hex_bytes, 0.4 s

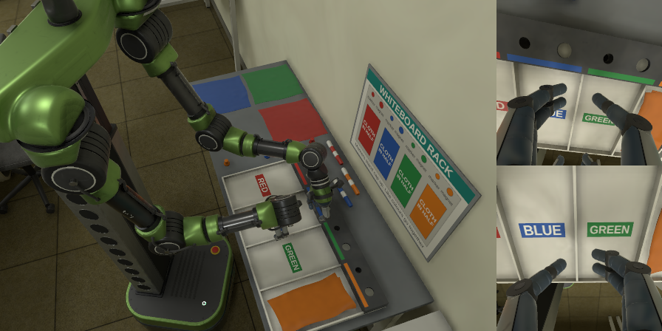R 32 1122 611, 0 100 0, 37 0 -93, 37, tips 0 -28 145, 12 27 147, -12 27 146. L 181 1120 671, 0 100 0, 37 0 -93, 37, tips 0 28 146, 12 -27 147, -12 -26 147. Base. Camera 1227, -4 78 62, 100 6 0

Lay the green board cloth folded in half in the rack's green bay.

8007FB7FF800800800B3E8008008008008008008008008008007FB7FF800800800B44800800800800800800800800800575DC387F
